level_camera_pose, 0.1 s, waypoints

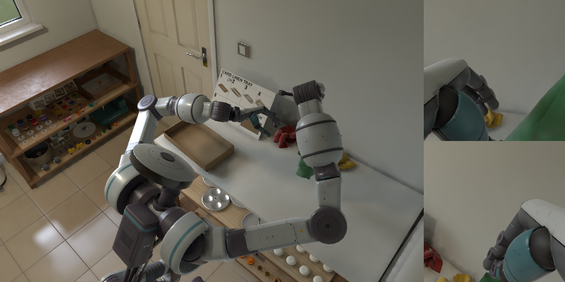R 361 940 1120, 14 97 21, 53 -25 81, 0, tips 17 55 151, 30 57 153, 4 64 155. L 213 1109 1177, 68 56 -46, -61 9 -79, 53, tips 21 -22 153, 30 -95 155, 6 -95 154. Base. Camera 2293, -4 71 71, 100 6 0
R590735530514597521553475581000t500500500i500500500m500500500 L553777544568556454439509421053t500500500i500500500m500500500 B500500500

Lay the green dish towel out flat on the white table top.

Rt508527487i498481491m502488493 L563785537569556454439509421035t501491499i500507499m500504499
